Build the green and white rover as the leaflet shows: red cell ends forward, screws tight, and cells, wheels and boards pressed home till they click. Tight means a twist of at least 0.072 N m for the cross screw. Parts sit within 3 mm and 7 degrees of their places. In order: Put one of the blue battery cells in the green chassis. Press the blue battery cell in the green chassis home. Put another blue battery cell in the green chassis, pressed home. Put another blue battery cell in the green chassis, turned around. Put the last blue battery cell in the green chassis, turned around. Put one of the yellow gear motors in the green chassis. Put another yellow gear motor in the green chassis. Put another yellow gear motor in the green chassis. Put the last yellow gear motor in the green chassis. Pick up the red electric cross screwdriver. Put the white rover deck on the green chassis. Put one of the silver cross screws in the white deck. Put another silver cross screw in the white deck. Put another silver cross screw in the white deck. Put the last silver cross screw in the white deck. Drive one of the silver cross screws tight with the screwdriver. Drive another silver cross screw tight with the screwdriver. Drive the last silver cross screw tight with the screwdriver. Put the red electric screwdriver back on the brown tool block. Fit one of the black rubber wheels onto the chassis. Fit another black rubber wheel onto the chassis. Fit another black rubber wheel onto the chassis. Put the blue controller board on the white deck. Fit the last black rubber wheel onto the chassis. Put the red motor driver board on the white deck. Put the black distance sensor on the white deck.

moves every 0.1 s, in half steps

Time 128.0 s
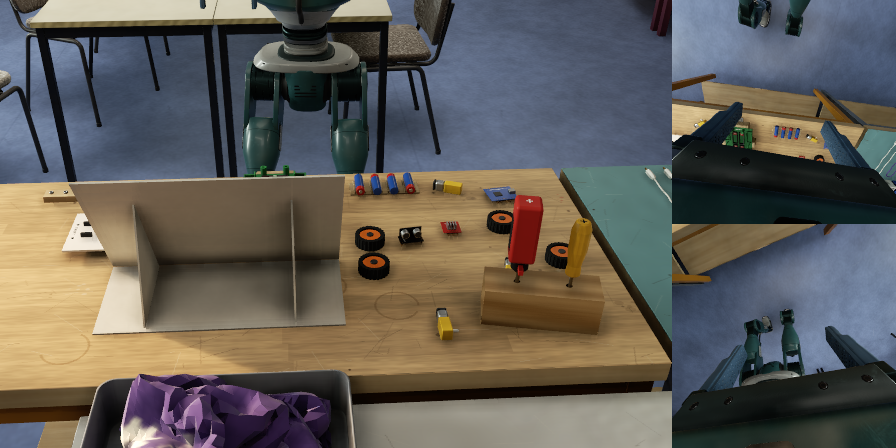C533 R436640700500600500400500504110e367612713 L508626679500600500600500496110e572603703

hold
B503499500
B511498502
B522496504
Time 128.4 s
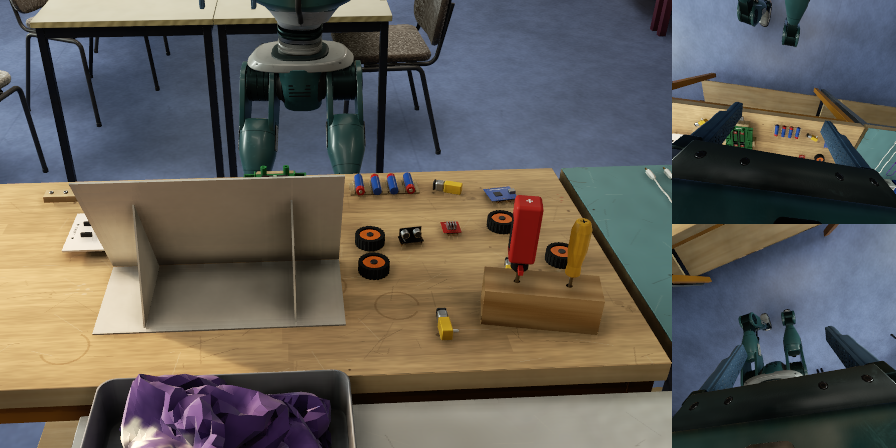C533 R436640698500600500400500503110e367612712 L508625677500600500600500497110e572603701

B534494505
B543492507
B552490508
B558489509
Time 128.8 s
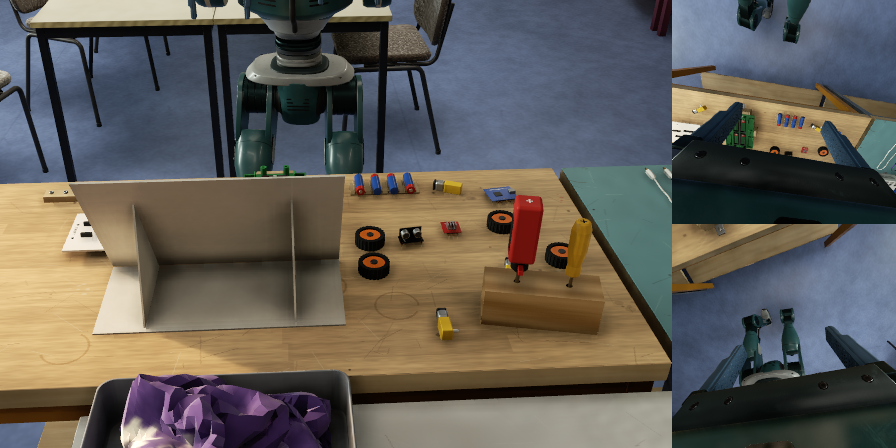C533 R434640678500600500400500501110e365612693 L506626659500600500600500499110e570603686

B564488510
B566487511
B568487511
B567487511
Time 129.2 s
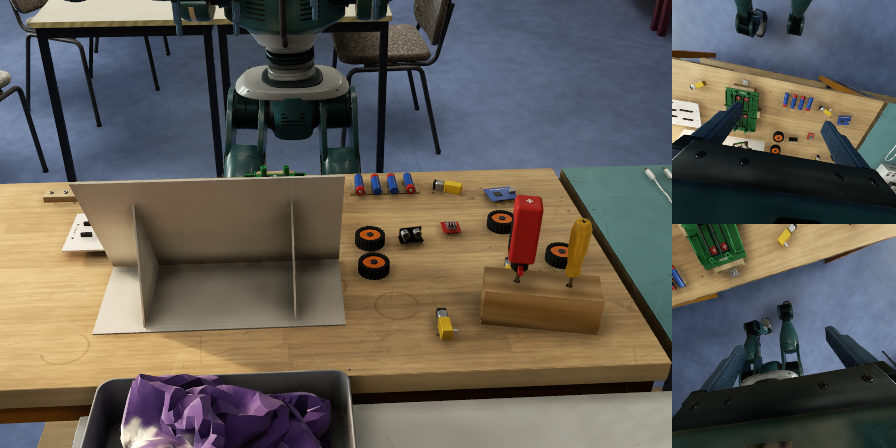C533 R430640649500600500400500498110e361612662 L503626631500600500600500502110e567603662

B563488510
B559489509
B552491508
B544492507
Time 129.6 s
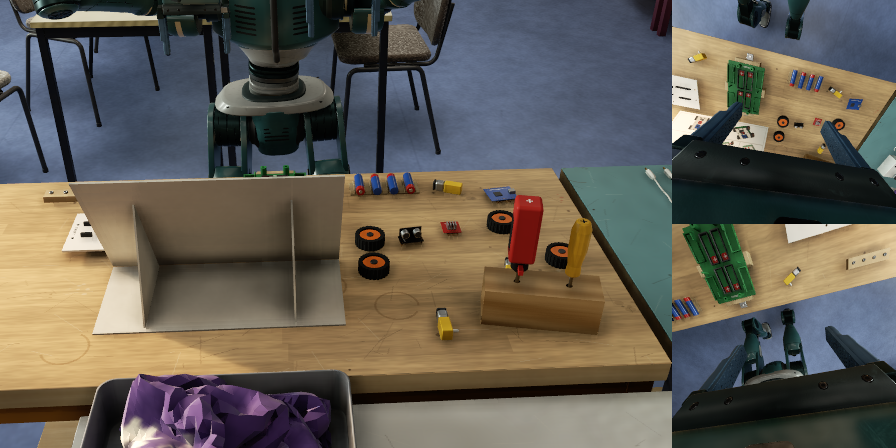C533 R429640623500600500400500496110e359612634 L502626608500600500600500505110e564603639

B535493506
B524495504
B513497502
hold
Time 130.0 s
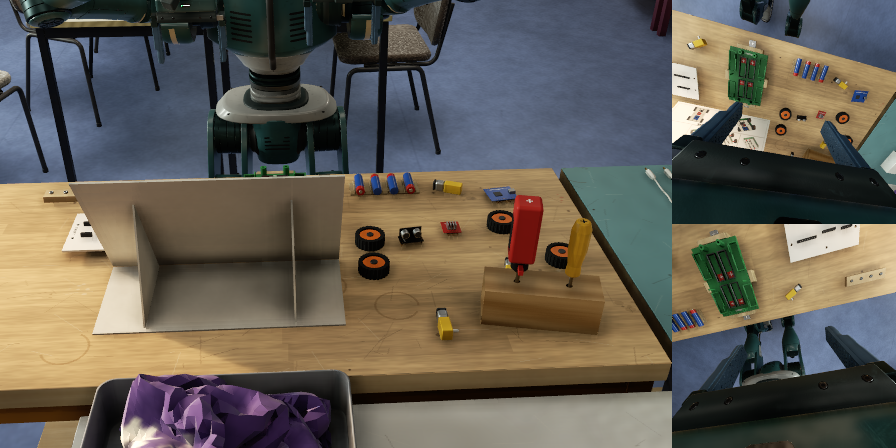C533 R428640614500600500400500495110e359612621 L502626599500600500600500506110e564603629

hold
hold
hold
hold
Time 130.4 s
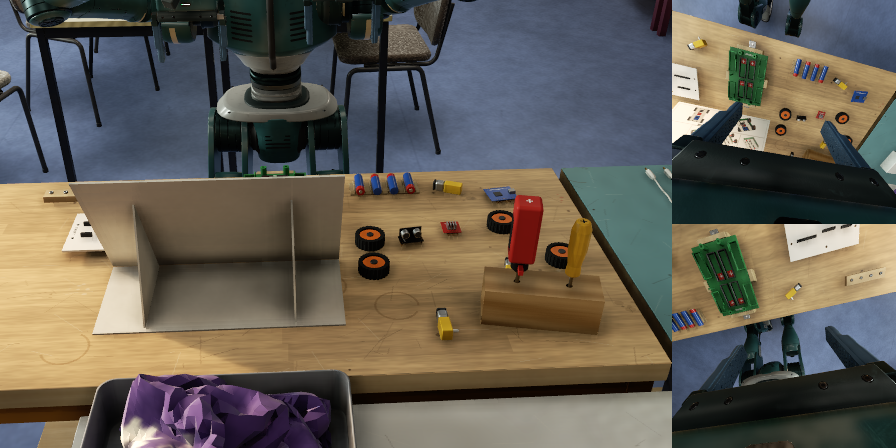C533 R428640615500600500400500495110e358612621 L502626600500600500600500506110e563603629

hold
hold
R494506499500502500496 L507520505500500500492e514500511
R488516498500506500487e483498515 L514544511500500500477e528502523
R482524499500510500500e473494524 L524568516e541504534
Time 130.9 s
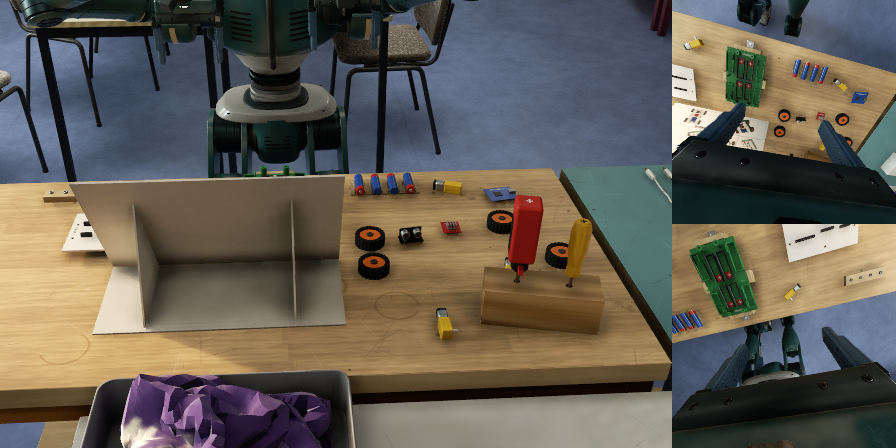C533 R427642614500600500400500496097e357612622 L503630601500600500600500506098e566603631

R478530500500512500492e471496527 L529584519500500500473e547520533
R476534500500514500500e471506525 L533594522e546538528
R476538498500514500492 L531596522500500500476e542548526
R474536495500512500500 L530594524e540546525
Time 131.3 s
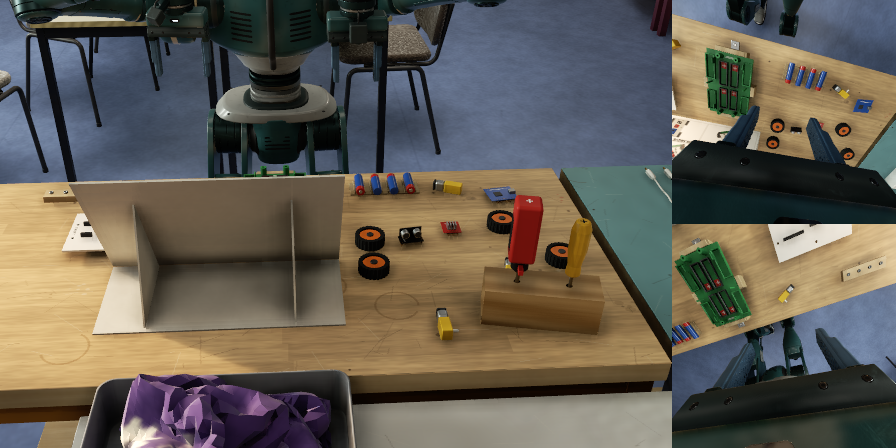C533 R422649614500600500400500506081e351613628 L509649605500600500600500506062e576609638

R472534497500512500491 L530590526500500500478e538544527
R474534497500514500500 L530590526e535544531
R474536497500514500492 L530592524500502500477e531544532
R474534497500514500500 L531592520
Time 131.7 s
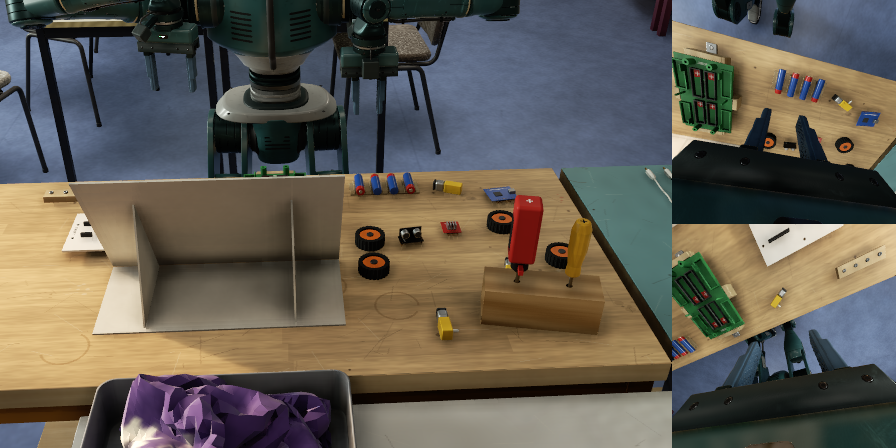C533 R417656613500600500401500515065e346618632 L516668610500600500600500505031e583619644

R472534497500514500491 L529592517500500500492
R474534497500512500500 L520588512
R474534495500512500492 L513584506
R474534497500514500500 L506572501
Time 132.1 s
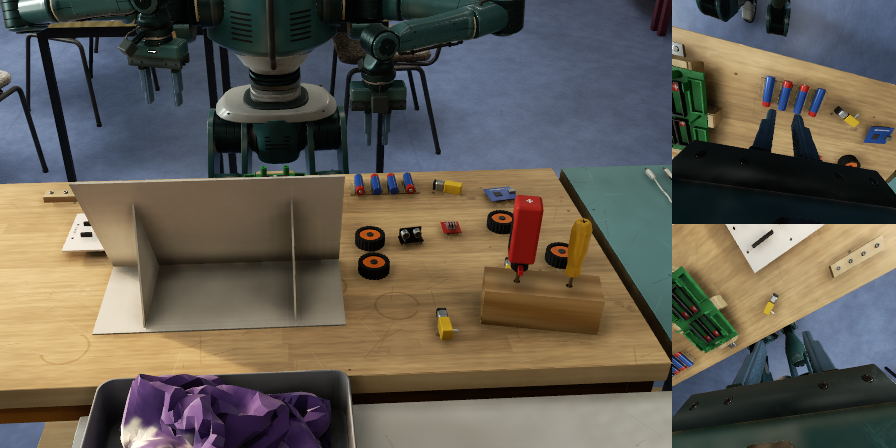C533 R411663613500600500403500525048e341622637 L520687613500600500600500505023e587627648

R474534497500514500491 L502560498
R474534499500514500500 L500548498
R476532500500512500496 L500540498e497508495
R480526498500510500500 L500532498
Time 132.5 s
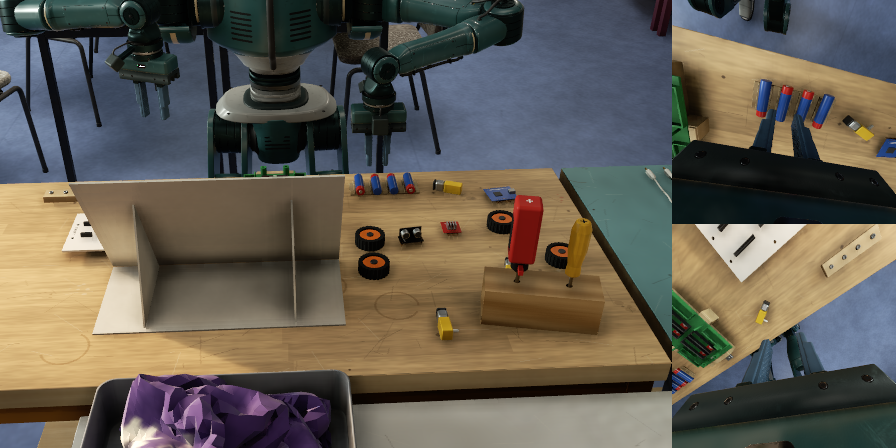C533 R406670612500600500406500534035e338625643 L520698613500600500600500505023e586631647

R484520499500508502500 L500524500
L500514500
L500504500
R500500500
hold
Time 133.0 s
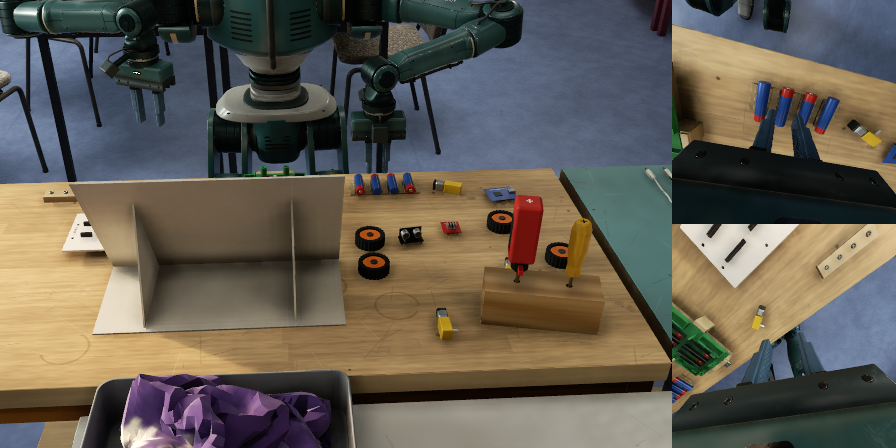C533 R404673612499600500407499538035e336626644 L520702612500600500600500505023e586632647

L500500500
L500506500
L500512500
L500520500
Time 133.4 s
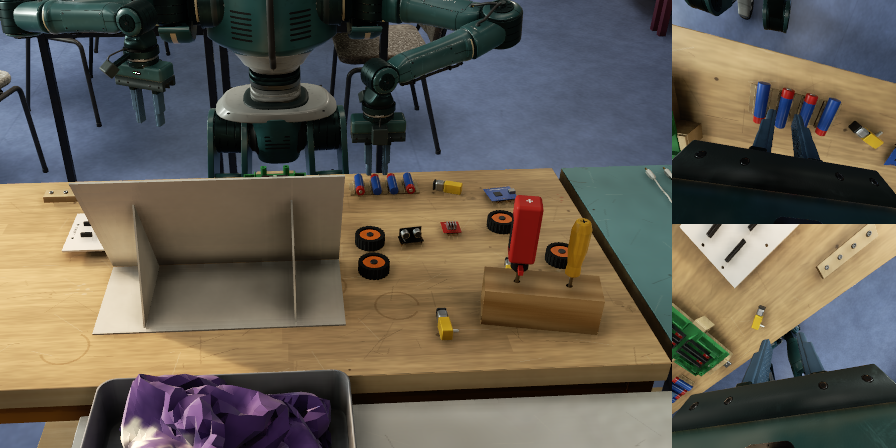C533 R404673612499600500407499537035e336626644 L520703612500600500600500505023e586633647

L500524500
L500526500502500500500
L500526500
L500522500
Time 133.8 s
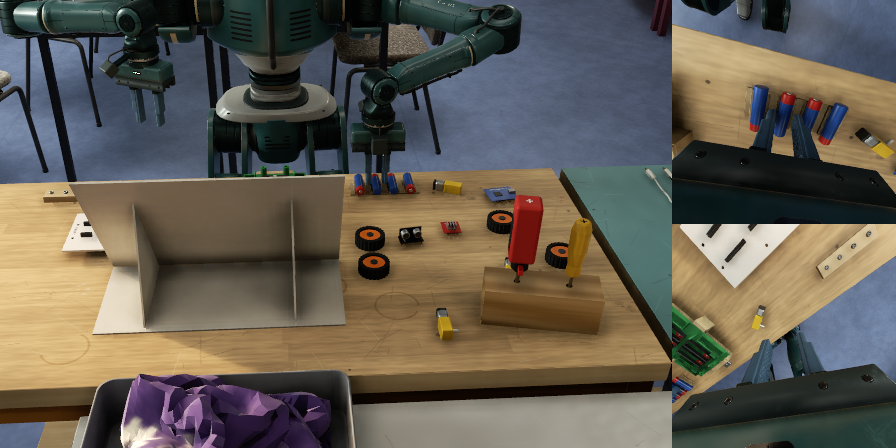C533 R404673612499600500407499537035e336626644 L520709613500600501600500505023e585635646

L498516500
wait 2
L500500500
hold
L500500500500500500493
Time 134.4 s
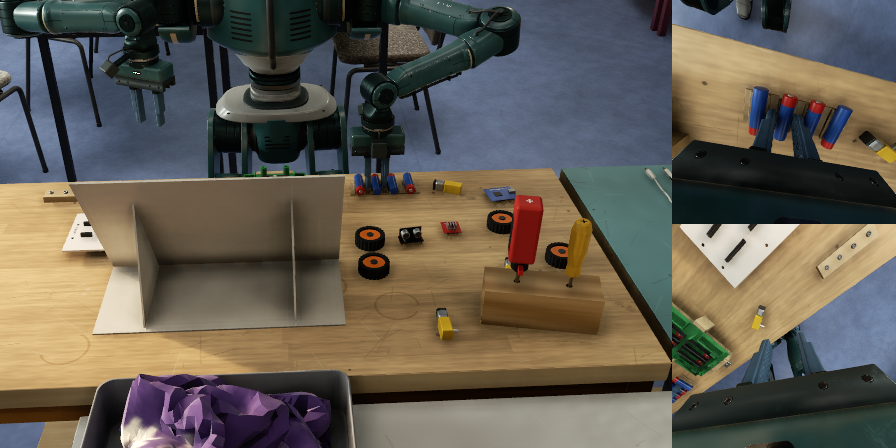C533 R404673612499600500407499537035e336626644 L520710612500600501600500505023e585636646

hold
hold
L500500500500500500493
hold
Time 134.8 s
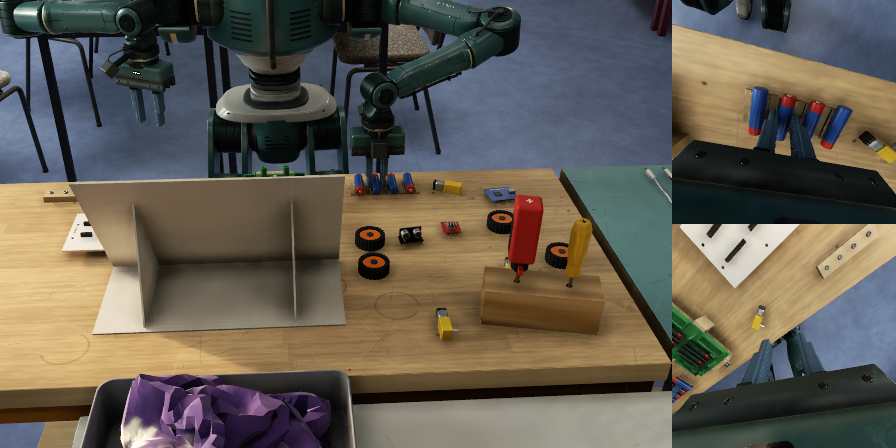C533 R404673612499600500407499537035e336626644 L520710612500600501600500505017e585636646

L500500500500500500493
L500500500500500500504
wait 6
L500492500
L500484500
L500472500
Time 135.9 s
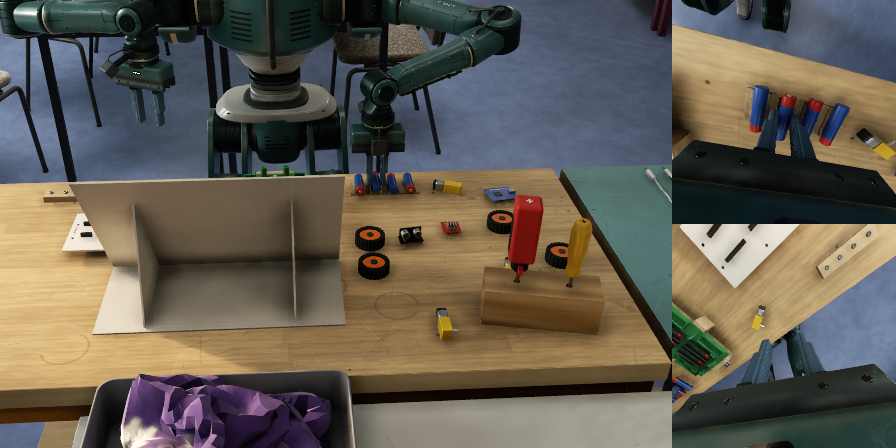C533 R404673612499600500407499537035e336626644 L520708612500600501600500505017e585635646

L500462502
L500446500
L496436497
L478432484
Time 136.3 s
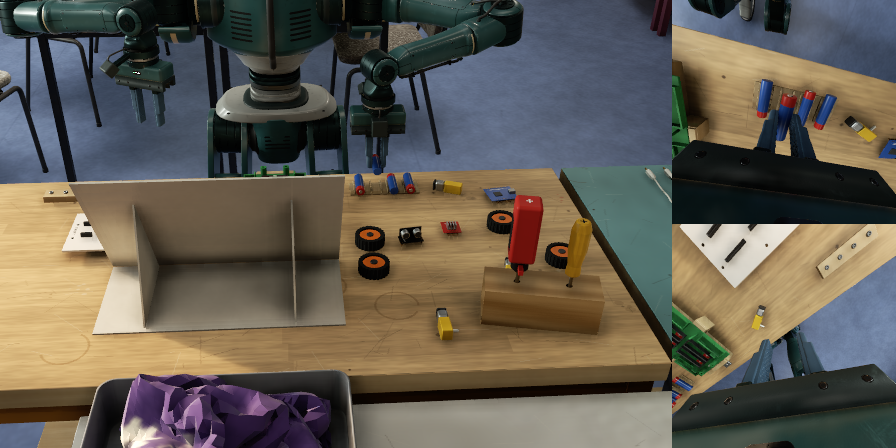C533 R404673612499600500407499537035e336626644 L520696612500600501600500505017e586631647

L457436470e468468454
Re500498500 L435458456
L420482449
L414498448
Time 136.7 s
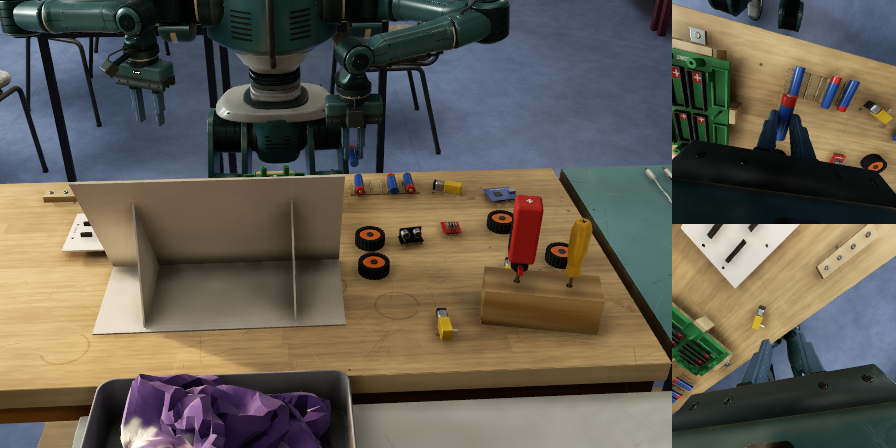C533 R404673612499600500407499537035e336626644 L505689603500600501600499505017e576626634

L416506449
L414502448
L411500450
L411498450
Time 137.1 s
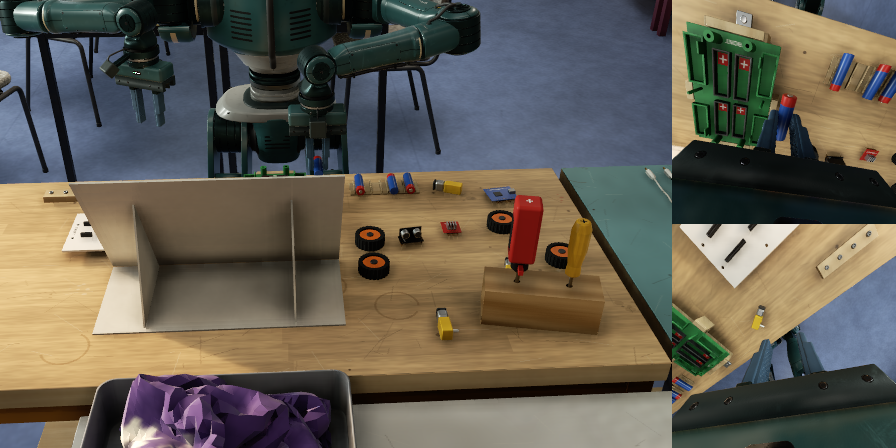C533 R404673612499600500407499537035e336626644 L487689592500600501600500505017e559626620

L412500448
L416500449
L420502449
L431510455
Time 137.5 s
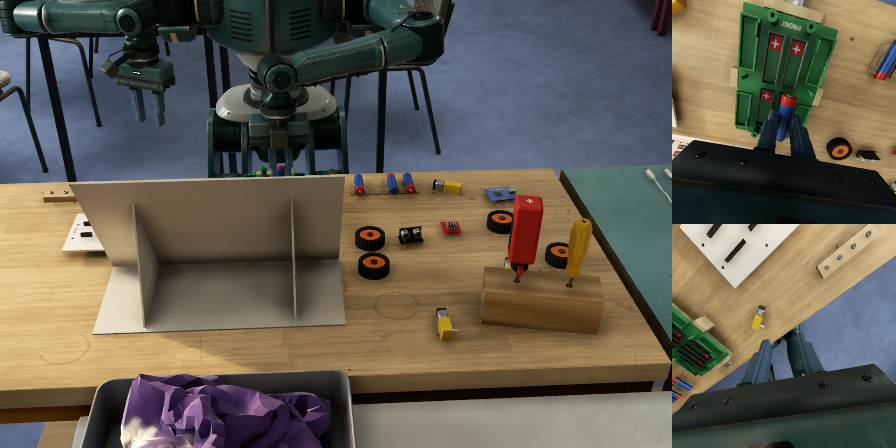C533 R404673612499600500407499537035e336626644 L470689582500600501600500505017e540628612

L445522464
L469532478
L490538490
L500532498
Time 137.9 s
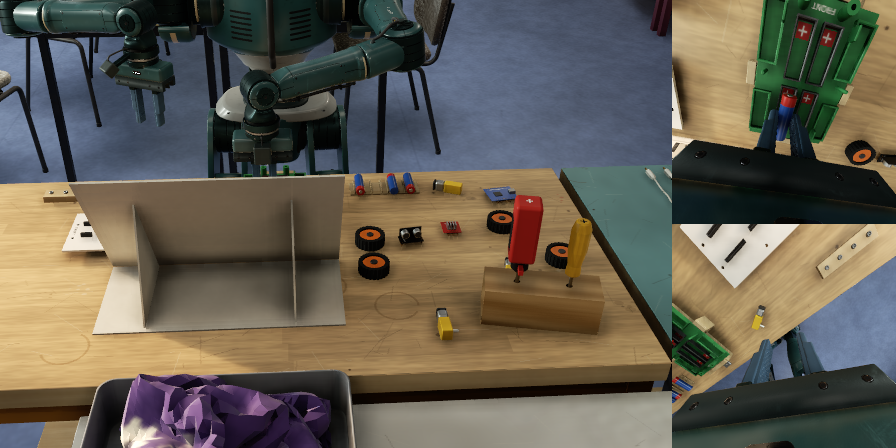C533 R404673612499600500407499537035e336626644 L464696578500600501600500505017e531631610

L500522500
hold
L500504500
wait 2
L500502500
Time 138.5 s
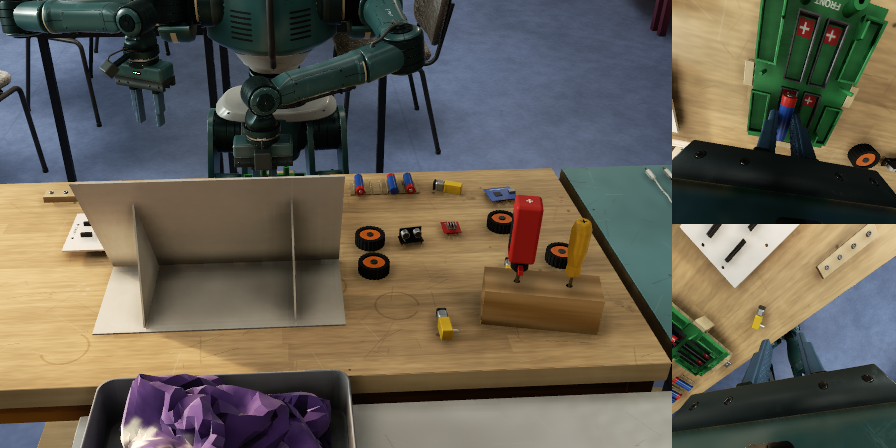C533 R404673612499600500407499537035e336626644 L464698578500600501600500505017e531633610

L500504502
L499508504498500500500
L499510504
L500510502
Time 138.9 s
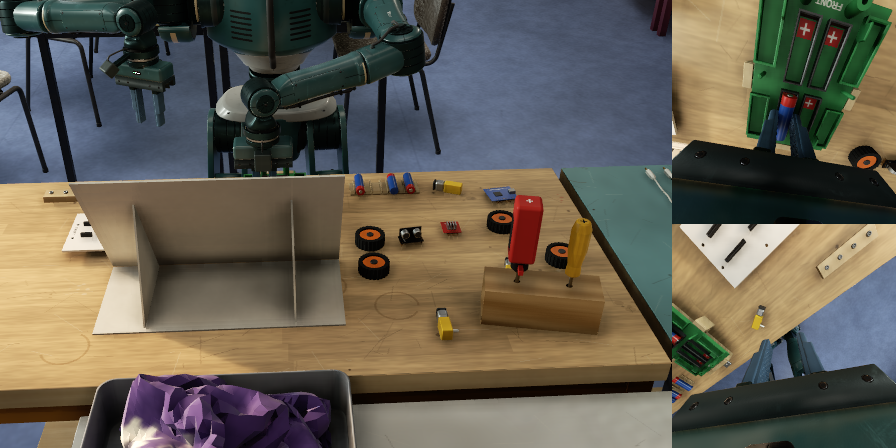C533 R404673612499600500407499537035e336626644 L464700578500600500600500505017e531633610

L500512500
L500514502
L500510502
hold
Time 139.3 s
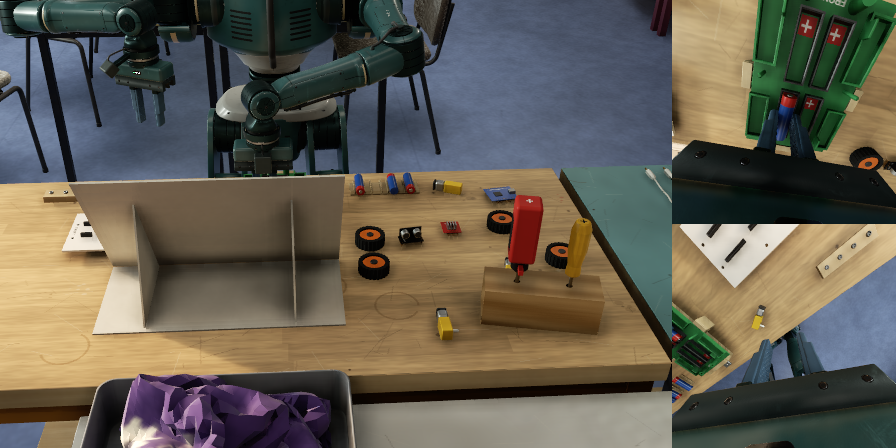C533 R404673612499600500407499537035e336626644 L464701578500600499600500505017e531634610

L500508502
hold
hold
L500508502
hold
L500510502
L500512502
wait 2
L498506500
L498502500502500500514
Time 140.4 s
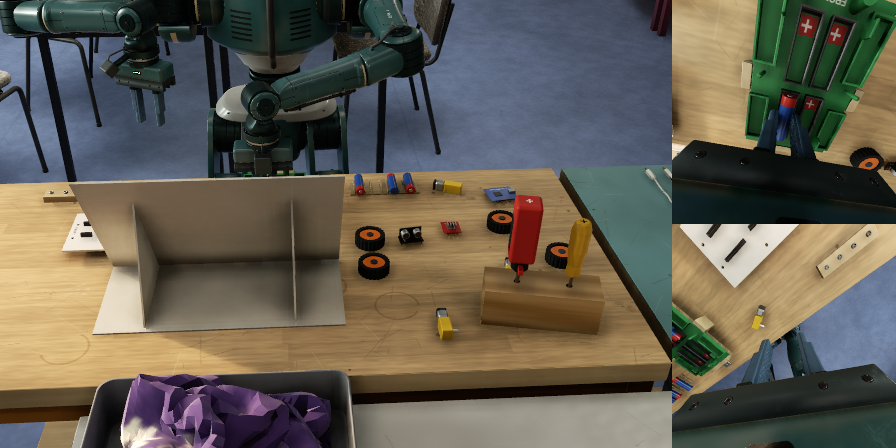C533 R404673612499600500407499537035e336626644 L464701578500600500600500505017e531634610

L498500500502500500506
L500500500500500500500
hold
L500500500
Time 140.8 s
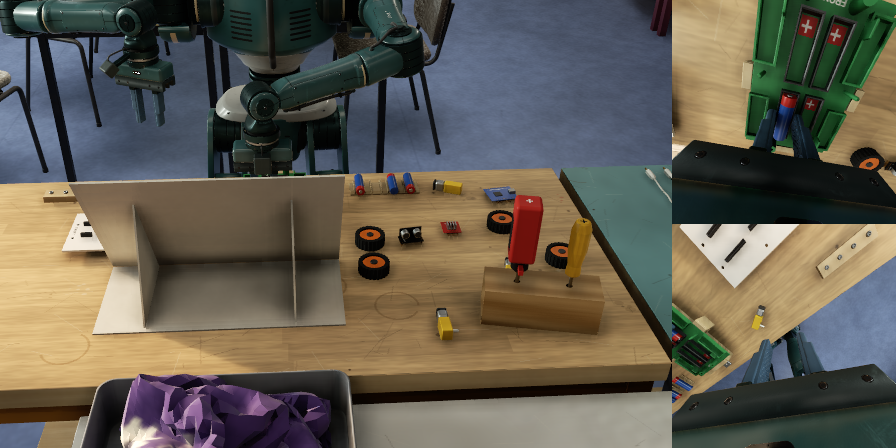C533 R404673612499600500407499537035e336626644 L464701578500600500600500505023e531634610

L500494500
L500488500
L500484500
L500484500
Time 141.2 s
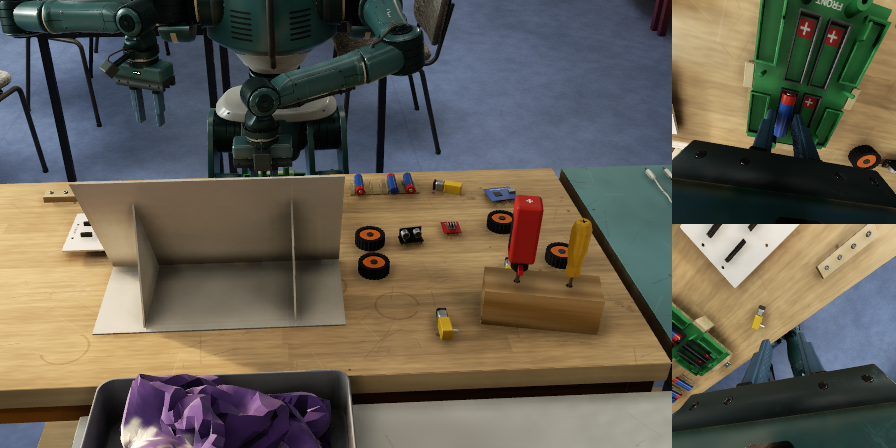C533 R404673612499600500407499537035e336626644 L464699578500600500600500505023e531633610

L500490500
hold
hold
L500500500500500500493
hold
